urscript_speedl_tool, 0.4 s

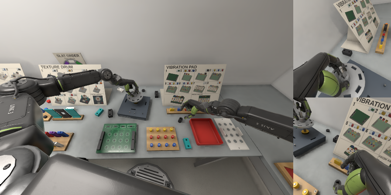R 225 505 320, -42 91 -7, -16 0 99, 27, tips 15 17 124, 15 76 125, 7 43 74, -10 40 66, -21 39 59. L -87 485 460, 30 92 -24, -66 2 -76, 20, tips 16 -31 124, 24 -66 125, 6 -65 125, -10 -43 56, -22 -42 51. Base. Camera 612, 0 75 66, 100 0 0

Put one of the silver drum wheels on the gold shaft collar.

speedl(in_tool([0.000, 0.000, 0.000, 0.00, 0.00, 0.00]), a=5) # right
rq_move(182) # right
set_thumb([0.000, 0.000, 0.000]) # right
set_index([0.000, 0.000, 0.000]) # right
set_middle([0.000, 0.000, 0.000]) # right
set_ring([0.000, 0.000, 0.000]) # right
set_little([0.000, 0.000, 0.000]) # right
speedl(in_tool([-0.027, 0.002, 0.074, 0.02, -0.01, -0.01]), a=5) # left
rq_move(241) # left
set_thumb([-0.003, 0.002, 0.000]) # left
set_index([0.000, 0.000, 0.000]) # left
set_middle([0.000, 0.000, 0.000]) # left
set_ring([0.000, 0.000, 0.000]) # left
set_little([0.000, 0.000, 0.000]) # left
set_base([0.000, 0.000, 0.000])
